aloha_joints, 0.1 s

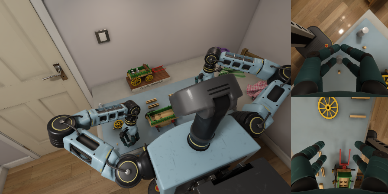R joints 132 71 -119 117 -74 94 42, 402 -301 985, 0 0 -100, -100 -3 0, 64, tips 19 -40 131, 19 41 131, -19 40 131, -19 -40 131. L joints 114 48 -124 131 -74 90 120, 287 221 869, -30 30 -91, 71 71 0, 0, tips 19 9 129, 19 -6 129, -19 -14 131, -19 14 131. Torso joints 624. Base. Camera -100 190 1629, 66 -16 -74, -33 -94 -8
[1.993, 0.843, -2.158, 2.278, -1.300, 1.570, 2.087, 0.00, 0.019, 0.009, 0.129, 0.019, -0.006, 0.129, -0.019, -0.014, 0.131, -0.019, 0.014, 0.131, 2.309, 1.248, -2.084, 2.051, -1.286, 1.643, 0.728, 0.58, 0.019, -0.040, 0.131, 0.019, 0.041, 0.131, -0.019, 0.040, 0.131, -0.019, -0.040, 0.131, 0.624, 0.000, 0.000, 0.000]

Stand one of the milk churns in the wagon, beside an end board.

[2.020, 0.856, -2.137, 2.285, -1.267, 1.600, 2.081, 0.09, 0.019, 0.013, 0.131, 0.019, -0.013, 0.131, -0.019, -0.013, 0.131, -0.019, 0.013, 0.131, 2.309, 1.248, -2.084, 2.051, -1.286, 1.643, 0.728, 0.57, 0.019, -0.041, 0.131, 0.019, 0.041, 0.131, -0.019, 0.040, 0.131, -0.019, -0.041, 0.131, 0.624, 0.000, 0.000, 0.000]
